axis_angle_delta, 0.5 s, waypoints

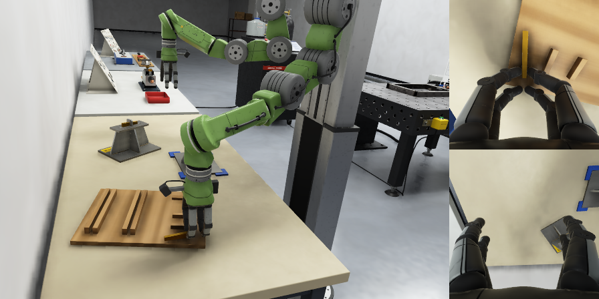R 444 -390 237, 0 0 -100, 0 100 0, 126, tips 18 -74 147, 18 74 147, -18 74 147, -18 -74 147. L 503 422 30, 0 0 -100, 0 -100 0, 7, tips 18 11 147, 18 -11 147, -18 -10 146, -18 9 147. Base. Camera 692 1121 539, -31 -88 -37, -95 30 8

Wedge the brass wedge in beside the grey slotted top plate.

right position: -0.1 -0.1 0.0
left position: 0.0 0.0 1.8; gripper: 0.0; thumb: 0.0 -0.8 -0.4; index: 0.0 1.0 -0.5; middle: 0.0 1.3 -0.5; ring: 0.0 -1.3 -0.5
base: 0.0 0.0 0.0
